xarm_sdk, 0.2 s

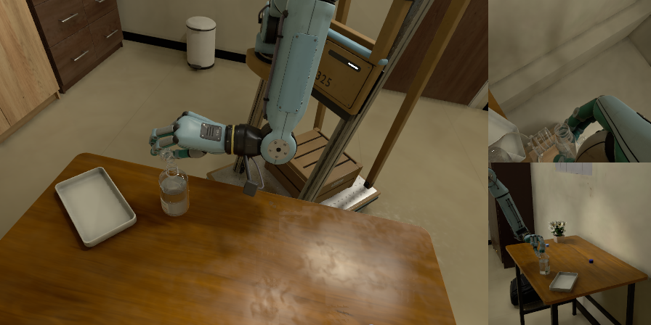R 737 191 145, 49 -61 -62, 69 -16 71, 21, tips 15 26 125, 24 61 125, 7 64 126, -10 42 56, -22 42 51. Camera 880 635 576, -45 -55 -71, -83 55 10
arm.set_servo_cartesian([737.4, 190.8, 145.2, 131.4, 19.8, 55.6])
arm.set_gripper_position(188)
arm.move_thumb(15.4, 26.3, 124.5)
arm.move_index(24.2, 61.3, 125.4)
arm.move_middle(6.9, 63.9, 125.9)
arm.move_ring(-10.4, 42.4, 55.9)
arm.move_little(-21.9, 41.8, 50.5)

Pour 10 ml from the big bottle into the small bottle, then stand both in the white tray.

arm.set_servo_cartesian([737.2, 191.0, 145.2, 130.6, 20.8, 55.3])
arm.set_gripper_position(56)
arm.move_thumb(16.3, 37.9, 122.0)
arm.move_index(23.4, 56.2, 124.4)
arm.move_middle(6.5, 57.1, 123.6)
arm.move_ring(-10.6, 42.4, 55.9)
arm.move_little(-21.4, 41.4, 51.3)
